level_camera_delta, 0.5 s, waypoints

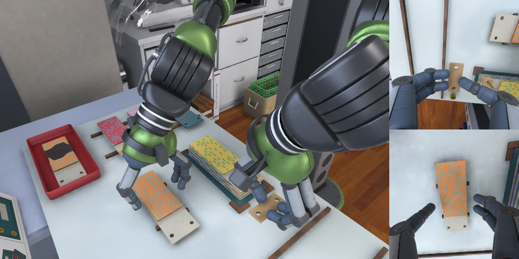R -81 394 338, 0 100 0, 81 0 59, 72, tips 0 -45 145, 12 44 146, -12 44 147. L 101 346 258, 2 100 -2, -60 3 80, 14, tips 0 16 129, 12 -16 131, -12 -16 131. Base. Camera 446, -2 60 80, 100 3 0

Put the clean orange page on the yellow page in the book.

R501521502500500500501t500499500i500500500m500500500 L500500500500500500486t500496498i500502499m500502499 B500500500
